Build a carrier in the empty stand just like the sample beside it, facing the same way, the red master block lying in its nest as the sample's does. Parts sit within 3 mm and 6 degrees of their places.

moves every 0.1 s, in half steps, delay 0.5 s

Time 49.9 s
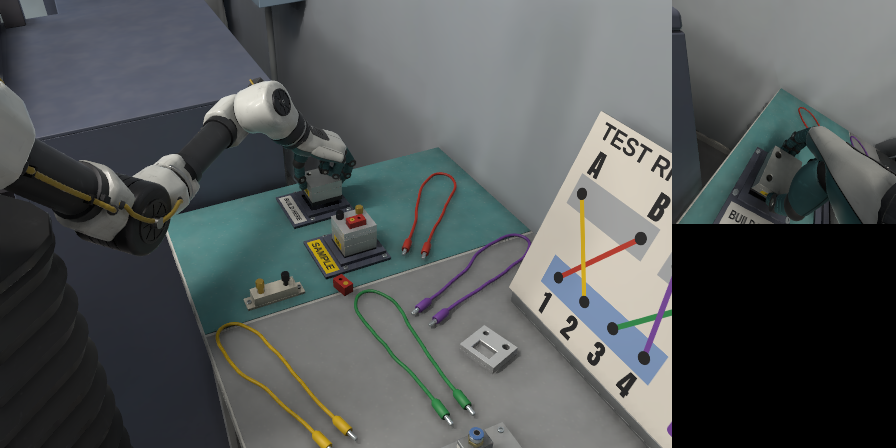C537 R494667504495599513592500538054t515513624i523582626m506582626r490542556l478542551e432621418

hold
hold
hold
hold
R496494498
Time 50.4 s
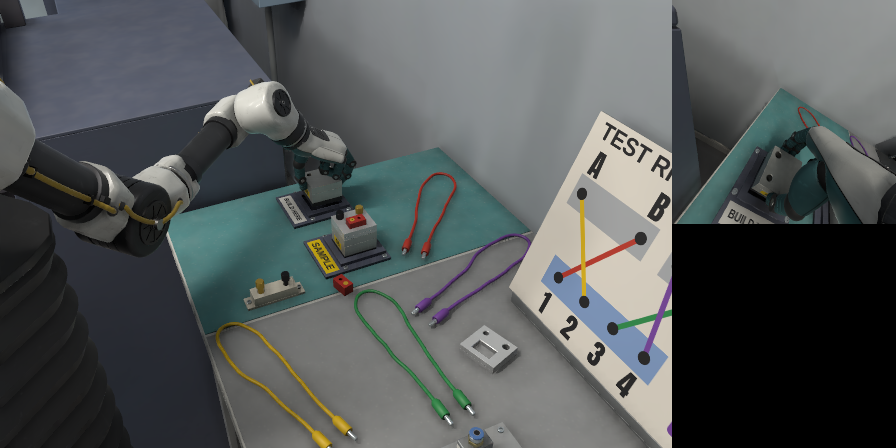C537 R494667503495599513592500538054t515513624i523582626m506582626r490542556l478542551e432622418

R494496496506498496500
R494498494512498495500
R496500496512500495500
R498500496508500497500
R496500496
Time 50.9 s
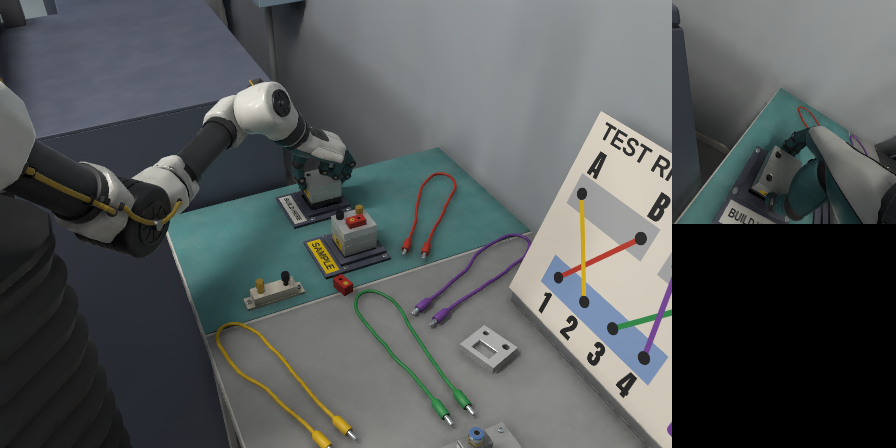C537 R493667503495599513592500538054t516513624i523582626m506582626r490543556l478542551e432622418

R495500492
R494500494498500500500
R496500498494500502500
R498504504490500503500
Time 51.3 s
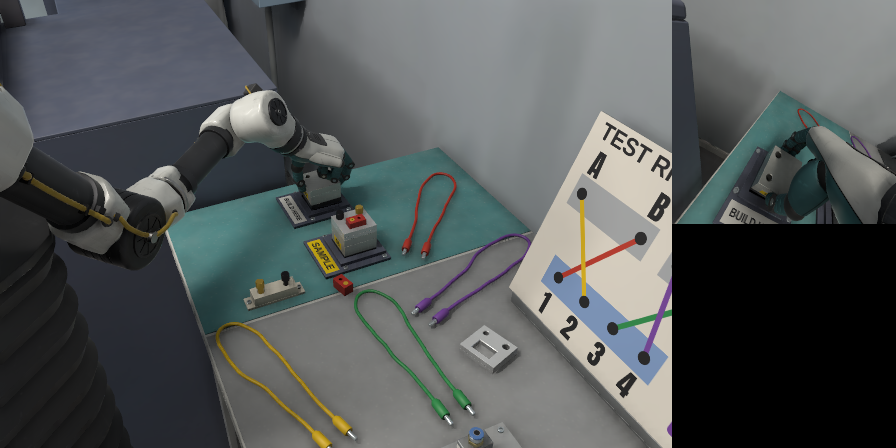C537 R493668503497598519592495539054t516513624i523582626m506582626r490543556l478542551e431624415

R500504506488502505500
R500502506
hold
hold
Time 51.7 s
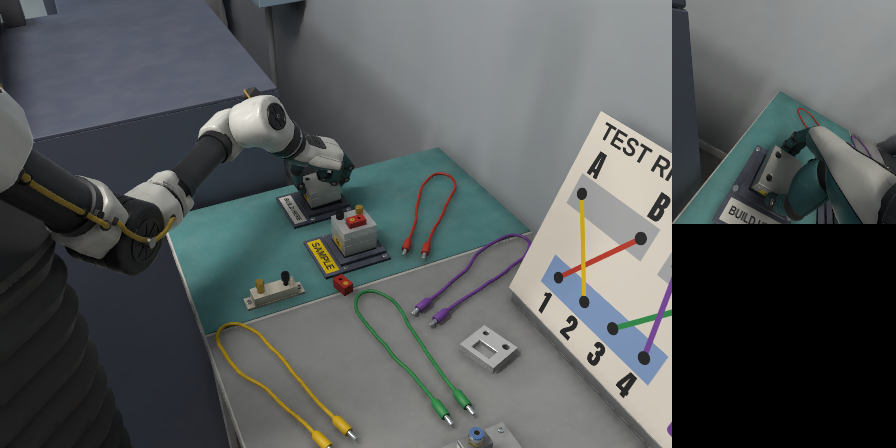C537 R493669502497598518592495539054t515513624i523582626m506582626r490543556l478542551e431625414

R498498498500500500500t501525496i500488499m500487497
Rt500511499i500495500m500494499
Rt500499500i500501500m500501500
Rt500498500i499503500m500503500
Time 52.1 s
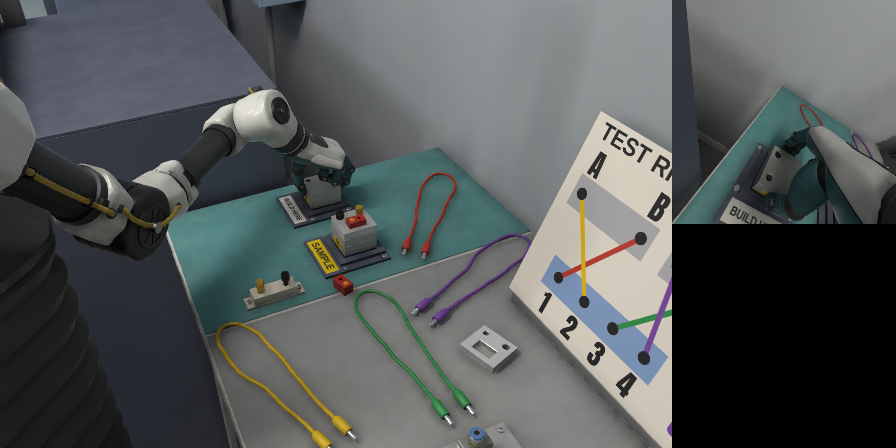C537 R493670503495599513592500538054t515513624i523582626m506582626r490543556l478542551e432622417

Rt500496500i500504500m500504500
Rt500490500i500509500m500509500r500499502l500499501
Rt500492500i500506500m500506500r500498506l501498505
Rt500496500i500502500m500503500r500499504l500499504
Rr500497504l501498504
R496476500r500499505l501498503
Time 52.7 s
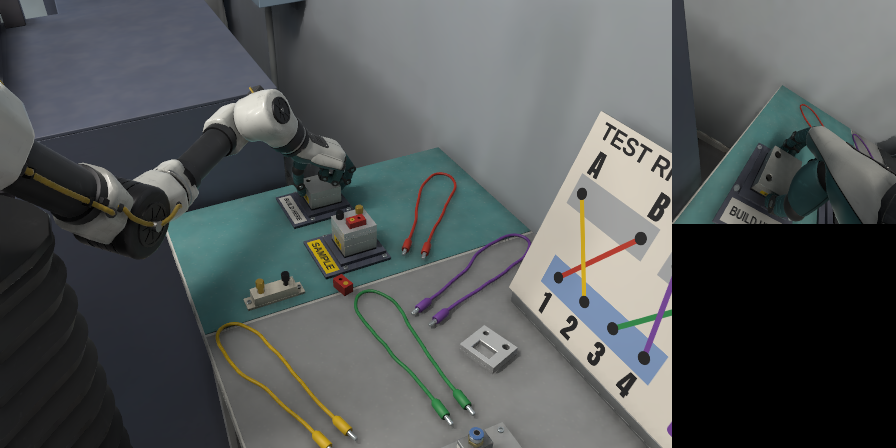C537 R493670503495599513592500538059t515510624i523584626m507584626r490543556l478542551e432622417

R498450498l501499503
R514428475500498500500r500501503
R537424441500494500500l500500501
R559438406498490500500r500500501l500500501
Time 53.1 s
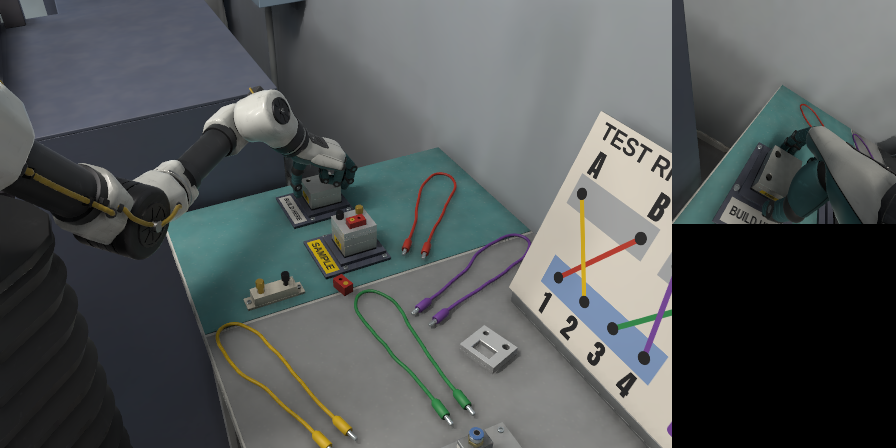C537 R493670503495599513592500538073t515502624i523591626m507591626r490541560l478540555e432622417

R573454389498488500500l500500501
R577470382496488500500
R577480380496488498500
R575486381496488498500
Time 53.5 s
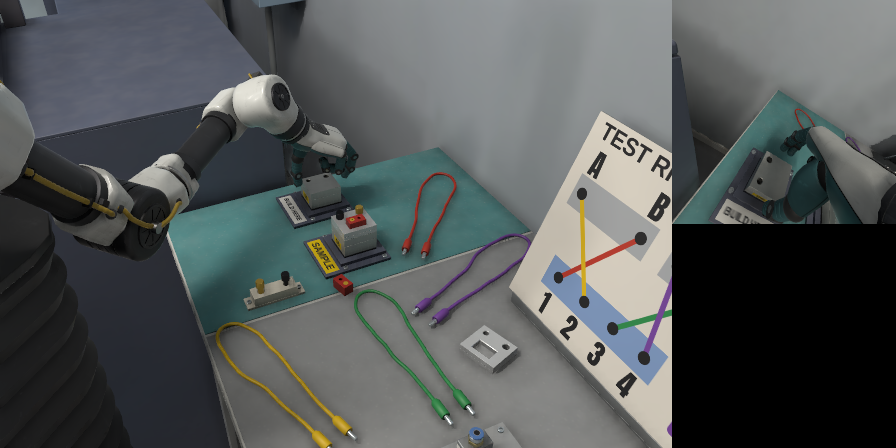C537 R495662500495599513592500539073t515503624i523590626m507591626r490540565l479539558e432622417

R573490381496488498500
R575492379494490498500
R575496381494490498500
R577500382496488498500
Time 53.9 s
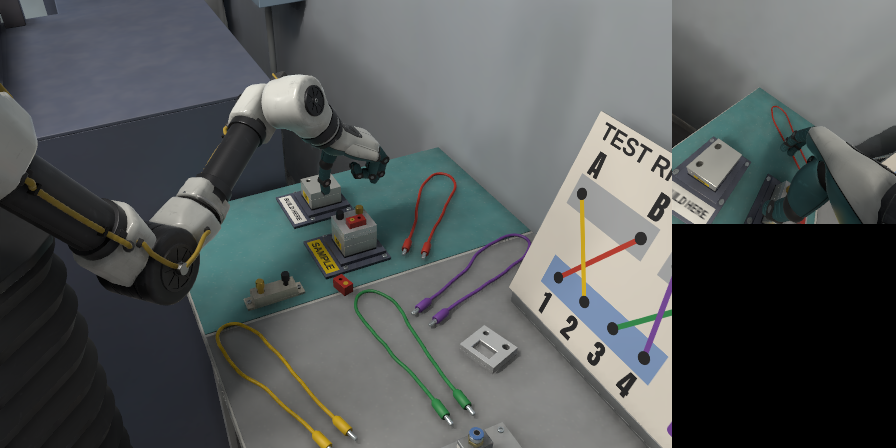C537 R508654480494599511589500546073t515503624i523590626m507591626r490540566l479539559e443628402

R577506382496488498500
R575510381496488498500
R575514381496490498500
R575520383496490498500
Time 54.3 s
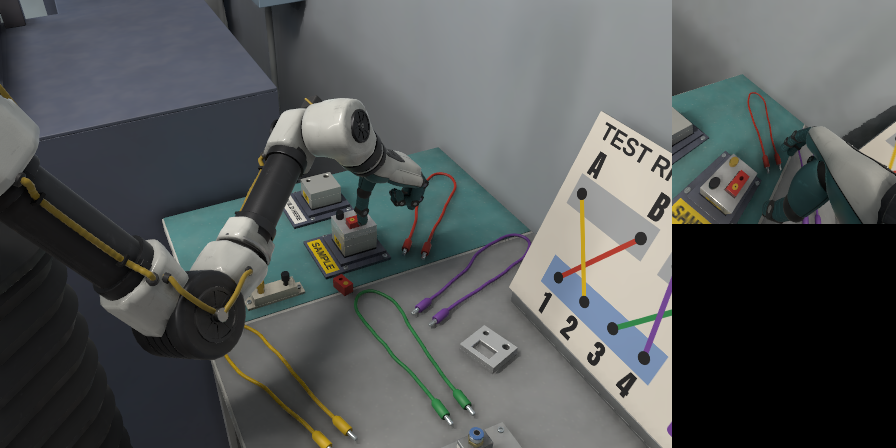C537 R525653454496600507585500553073t515503624i523590626m507591626r490540566l479539559e464625371

R575526385496490496500
R566538399496490496500
R555552414496492496500
R534556444496494498500
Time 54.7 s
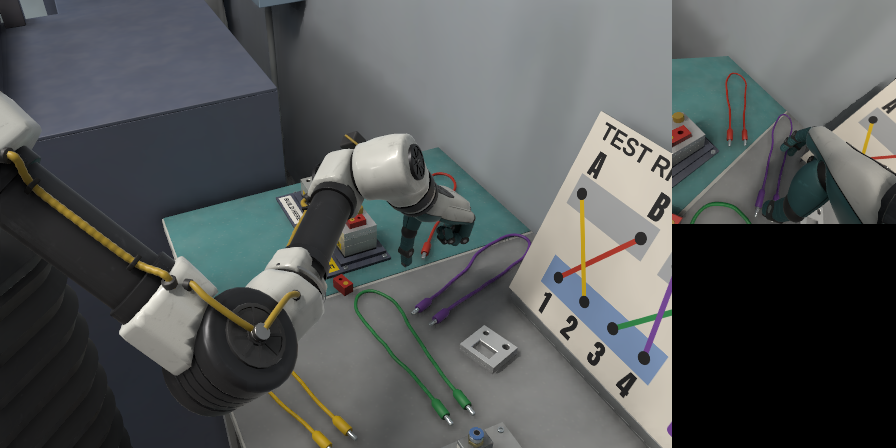C537 R539656432497600504580500559073t515503624i523590626m507591626r490540566l479539559e480605345

R516552473496498496500
R502534494
R496516500498500498500
hold
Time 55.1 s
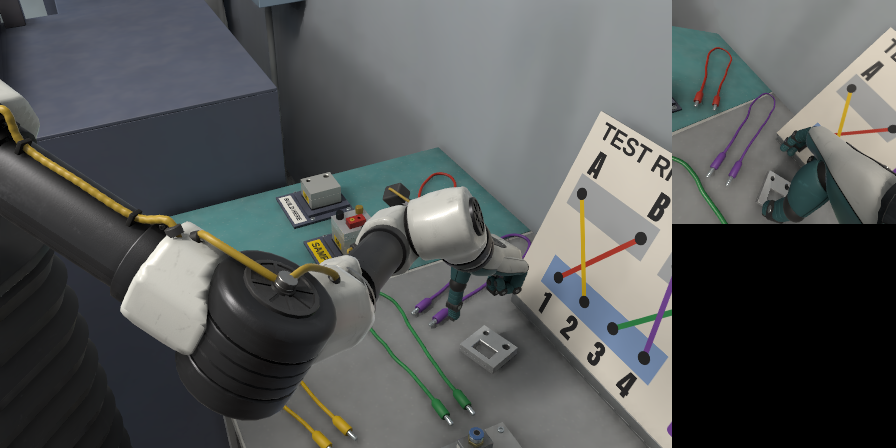C537 R551662414498600502577500564073t515503624i523590626m507591626r490540566l479539559e486589336

hold
hold
hold
R498496502
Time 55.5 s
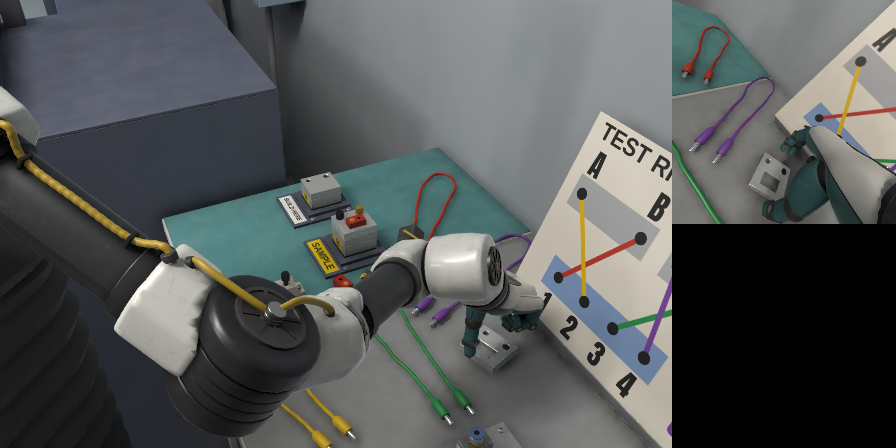C537 R554671408500600500576500565073t515503624i523590626m507591626r490540566l479539559e482597337

R498496504
hold
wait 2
R496510502t500505500i500497500m500496500
R496524502
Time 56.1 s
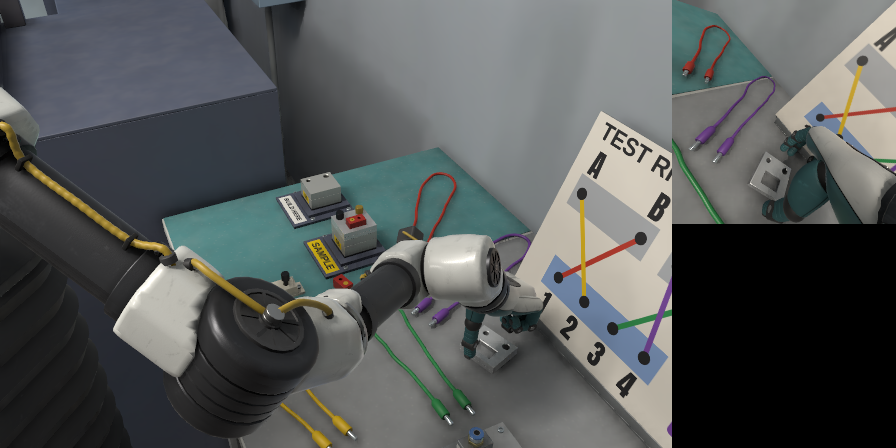C537 R554671408500600500576500565073t515503624i523590626m507591626r490540566l479539559e482597337

R496532502i500497500
R498526502t500505500m500497499
R498514500t499500500m500499500
hold
hold
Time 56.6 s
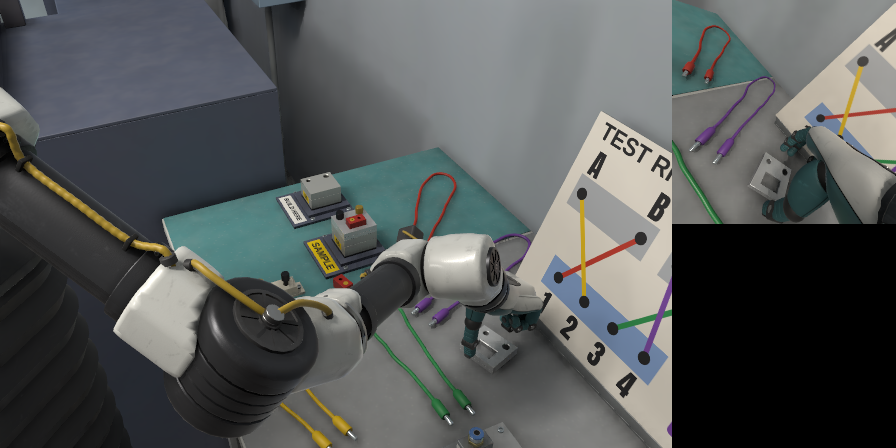C537 R554671409500600500576500565071t515504625i523589626m507590626r490540566l479539559e482598338

Rt500499500
hold
Rt500504500i500497500m500495500
hold
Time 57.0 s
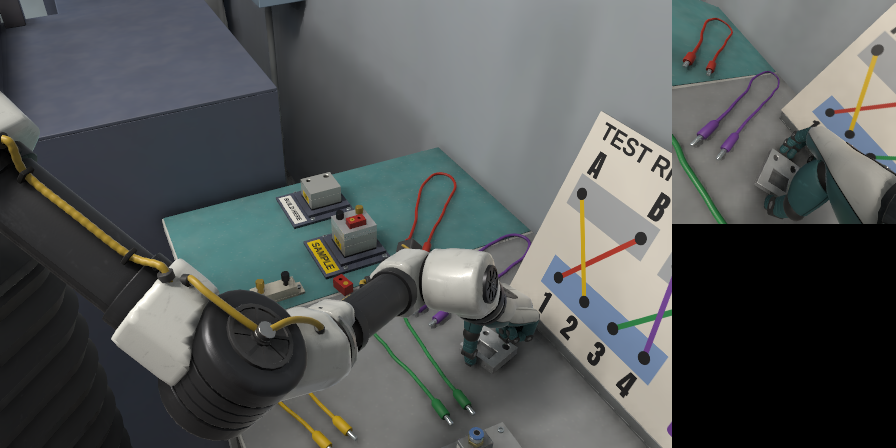C537 R554677409500600500576500565063t515509625i523587626m507586625r490540566l479539559e479604341

Rt500504500i500497500m500495500
Rt500504500i500496500m500495500
Rt500504500m500495500
Rt500504500i500496500m500499500
Rt500499500i500495500
hold
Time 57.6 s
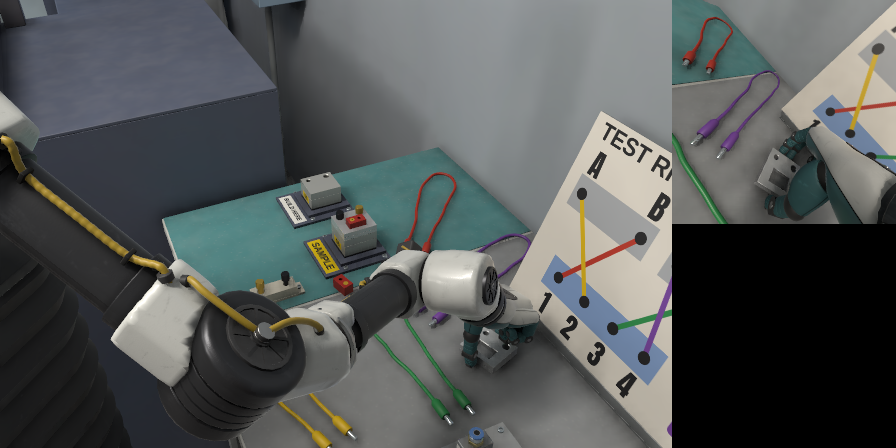C537 R554677409500600500576500565057t515511625i523584626m507582626r490540566l479539559e479604341

Rt500505500i500499500m500496499
Rt501513498i500498499m500494498r500500498l500501498
Rt501517498i500495499m500492498r500500497l501500497
R498492502l501501497
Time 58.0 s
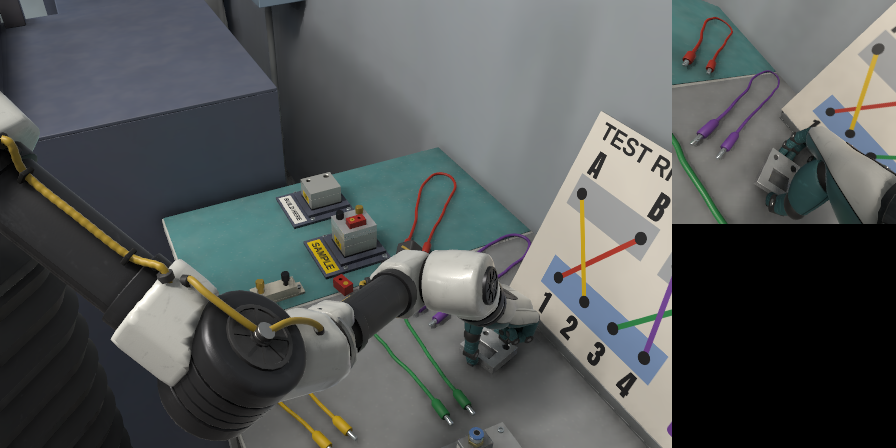C537 R554677409500600500576500565053t515512625i523580626m507580626r490540566l479539559e479604341

R498472502i499492499m499491498r500500497l501501497
R493450508498498500500r500500497
R480428527498490500500r500500497l500500498
R462420553500480500500r500500497l500500498
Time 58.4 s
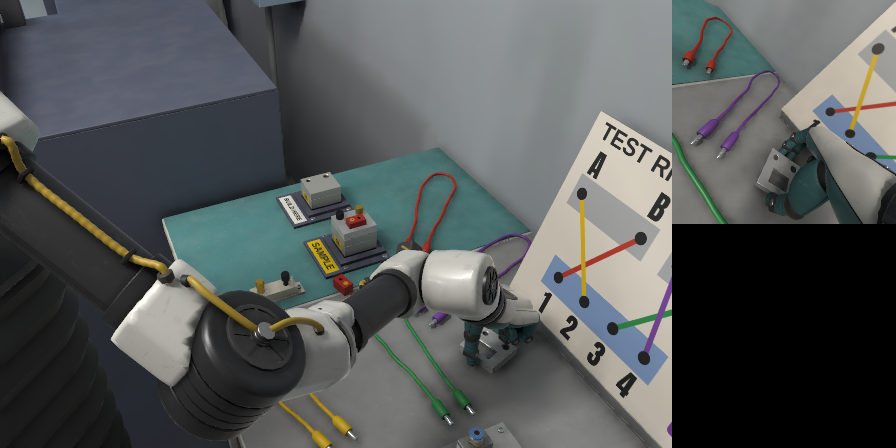C537 R554677409500600500576500565051t515513624i524580625m507579625r490540565l479539558e479604341

R446424578500470500500
R435438593500464500500r500501497l500501498
R430452601500460500500
R428462607500460500500
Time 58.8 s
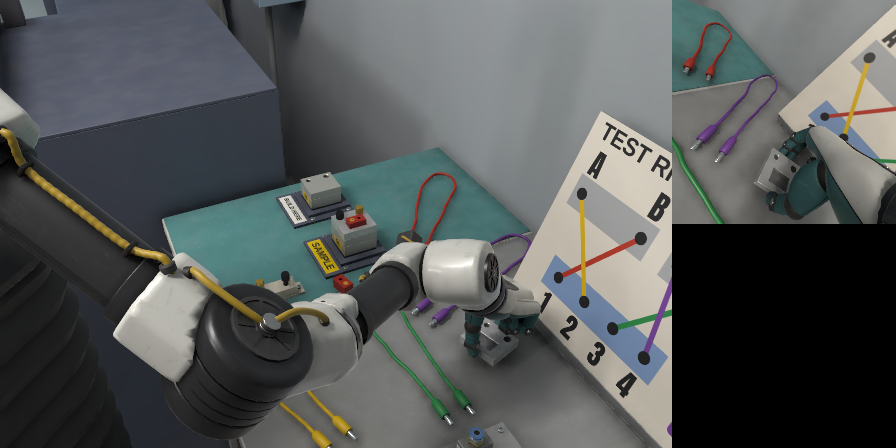C537 R554672409500600500575500566050t515514624i523579625m506579625r490540561l479540555e481600339

R428470607500460500500t500515498r499501499l500501499
R427476609500458502500
R427480609500458502500
R427484609502458500500r500502499
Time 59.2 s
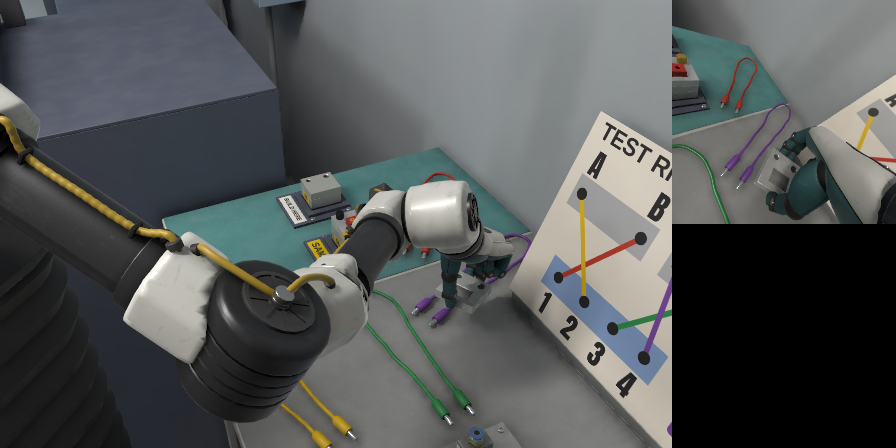C537 R544659424500600499561500579050t515514624i523579625m506579625r491541558l479541552e484594338

R425486609502458500500
R426488607500460500500
R426490607500460500500
R426494607500458500500
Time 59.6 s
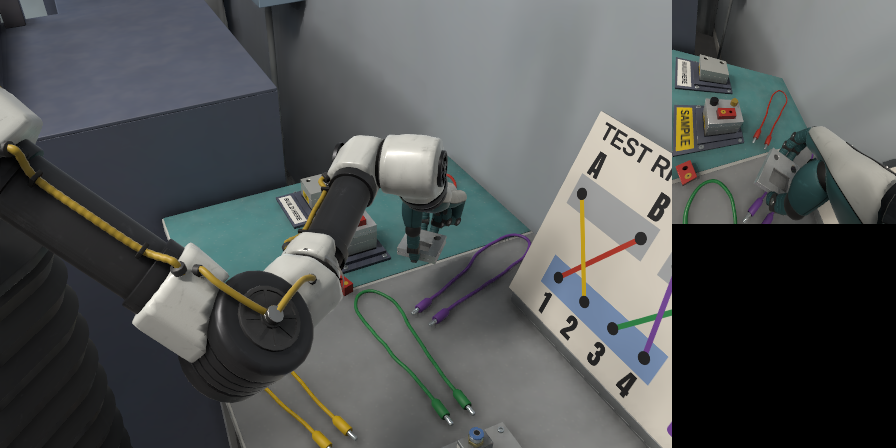C537 R531654444500600499538501592050t515514624i523579625m506579625r490542556l478542551e480608352

R426498607500458500500
R428502607500458500500
R426506607502460500500
R430512603502460498500
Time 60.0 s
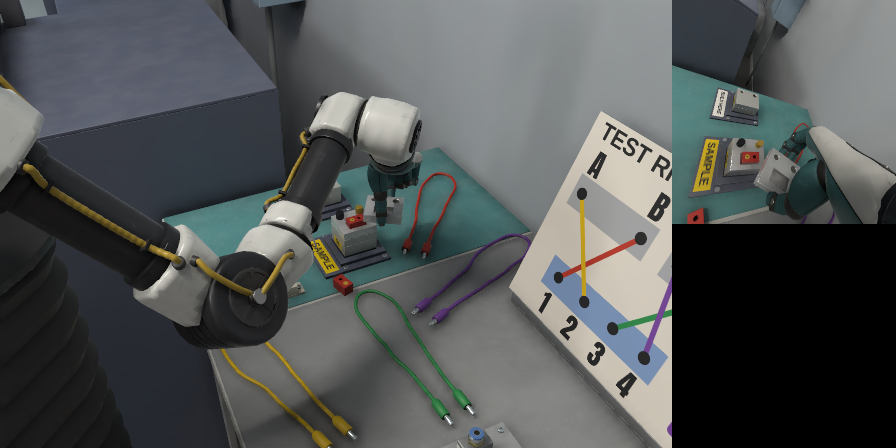C537 R518653464500600500512500599050t515514624i523579625m506579625r490543556l478542551e472618374

R435522591502464498500
R446530576500470498500
R464536547500482500500
R482536521
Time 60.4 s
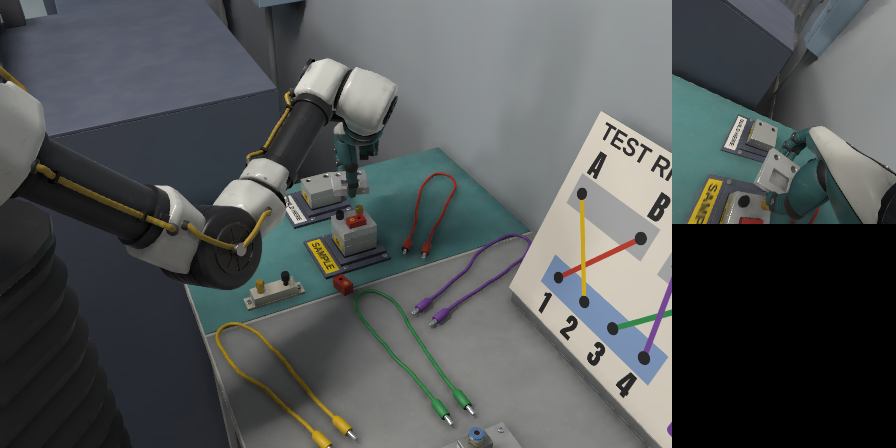C537 R503654487499600499482500598050t515514624i523579625m506579625r490543556l478542551e461618403

R494526502
hold
hold
hold
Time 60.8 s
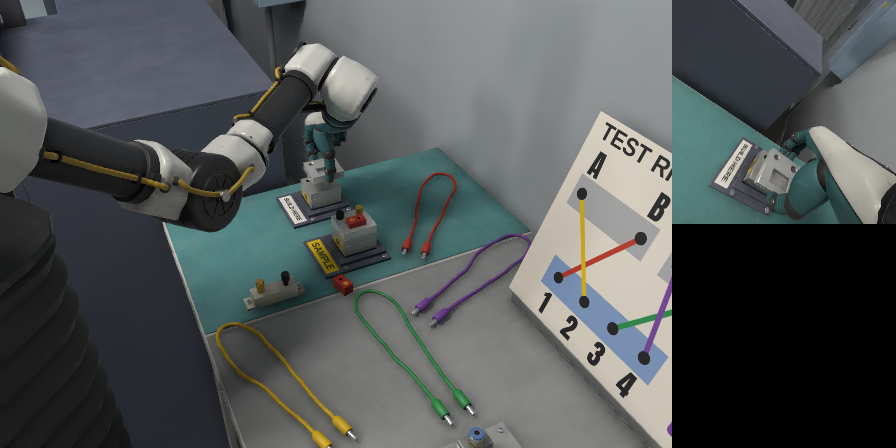C537 R494659502500600500463500593050t515514624i523579625m506579625r490543556l478542551e456612417

hold
hold
hold
hold
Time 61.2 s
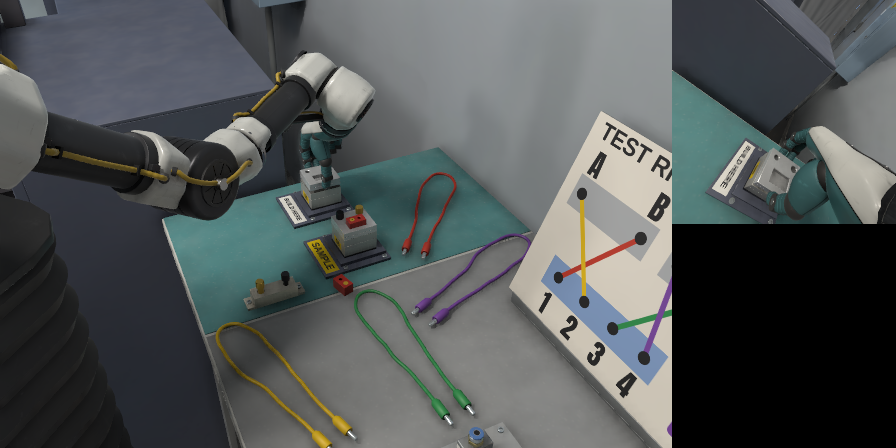C537 R493663503500600500462500592050t515514624i523579625m506579625r490543556l478542551e455610420

R498494496
hold
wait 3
R496498498500498500500
R496500498500496500500
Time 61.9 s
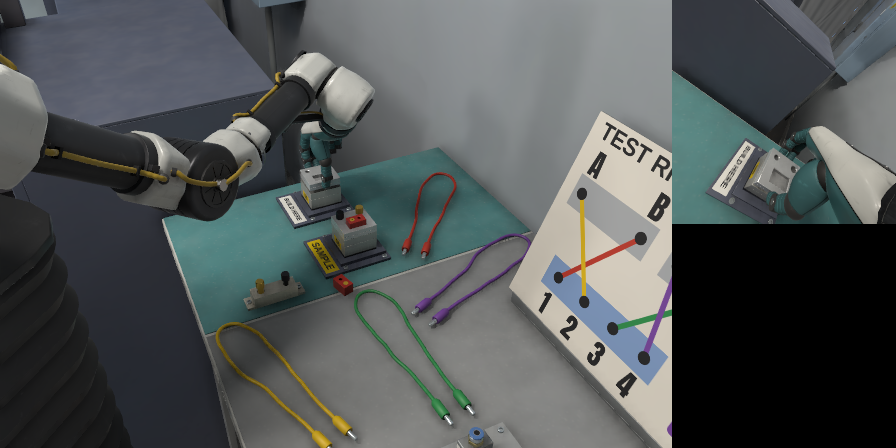C537 R493663503500600500462500592050t515514624i523579625m506579625r490543556l478542551e455610420

R496502498
R498502498
R498502498
R496502500
hold
Rt499515498m501491499
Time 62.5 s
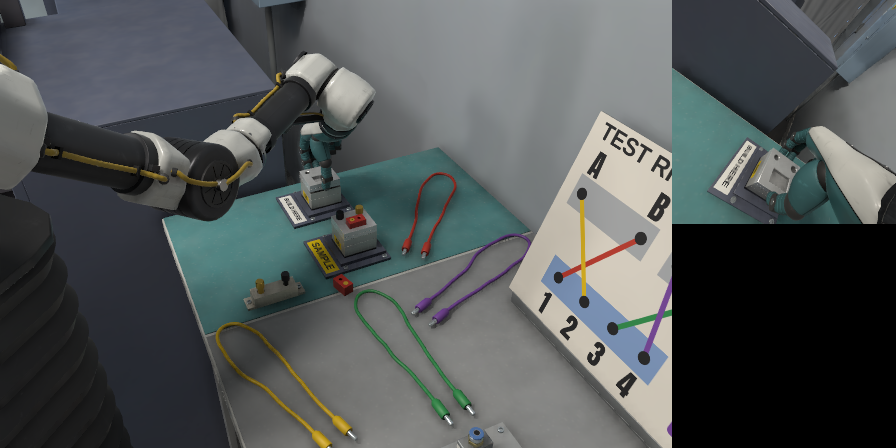C537 R493664503500600500460500592050t515514624i523579625m506579625r490543556l478542551e455610420

Rt499514498i500493499m501492499
hold
Rt502514498m499491498
hold
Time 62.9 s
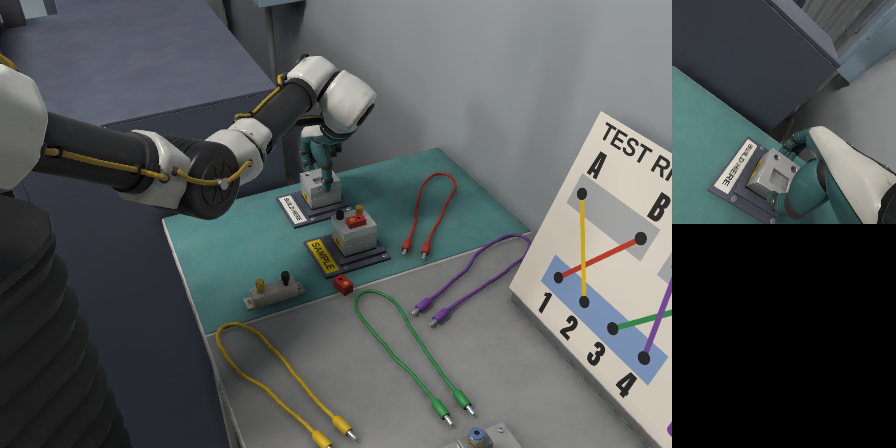C537 R493665503500600500460500592045t515517624i523577625m506576625r490543556l478542551e455610420

Rt502511499i500495500m499493499
Rt500504500i500499500m500499500r500500501
R498500498t499499500i500501500m501502500l500500501
Rt499497500i500503500m501504500
